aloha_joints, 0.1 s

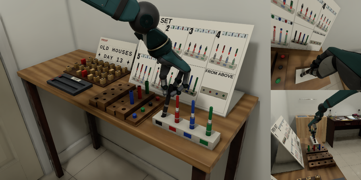R joints 20 44 79 30 1, 680 -209 916, -17 7 -98, 92 -35 -19, 3, tips 16 33 125, 23 51 125, 6 51 123. Torso joints 605. Camera 322 -692 1257, 39 78 -48, 88 -48 -7
[0.349, 0.773, 1.382, 0.527, 0.018, 0.03, 0.016, 0.033, 0.125, 0.023, 0.051, 0.125, 0.006, 0.051, 0.123, 0.605]

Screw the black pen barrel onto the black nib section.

[0.370, 0.719, 1.498, 0.402, 0.152, 0.00, 0.019, 0.051, 0.120, 0.021, 0.041, 0.121, 0.005, 0.046, 0.120, 0.605]
